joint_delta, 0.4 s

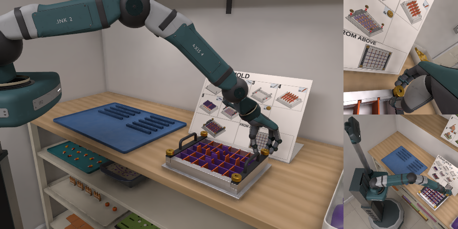R joints -5 70 64 8 0, 784 79 915, 1 0 -100, 100 9 1, 29, tips 16 28 124, 24 69 126, 7 75 127. Torso joints 780. Base. Camera 436 -696 1309, 7 94 -33, 100 -7 0

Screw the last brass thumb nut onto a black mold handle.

R512535426543500493t500500500i499495499m499489496 B500500499
